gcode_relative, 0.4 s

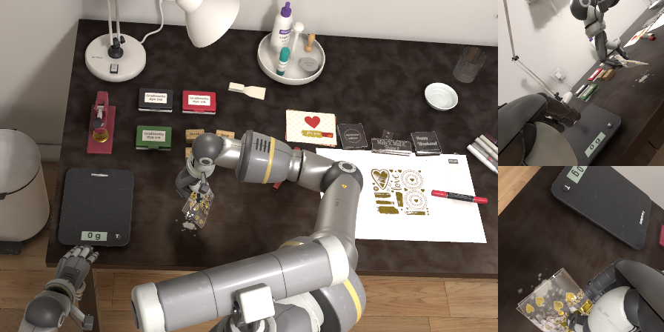R 575 -298 830, -39 -23 -89, 77 45 -45, 0, tips 13 36 103, 18 47 105, 4 48 104, -10 44 103, -23 46 92. L 580 41 884, 18 -33 -93, -44 82 -37, 81, tips 13 10 103, 18 -89 104, 3 -89 105, -11 -90 102, -24 -88 86. Camera -20 426 2360, 31 -48 -82, -72 -68 12

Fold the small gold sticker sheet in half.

T1 G91 G1 X-3.3 Y-0.4 Z-0.4 A-4.0 B7.3 C-13.4 S0.5
T1 M100 (thumb) -0.1 1.0 -0.7
T1 M100 (index) 0.3 -1.3 -0.5
T1 M100 (ring) -0.1 -1.0 -0.8
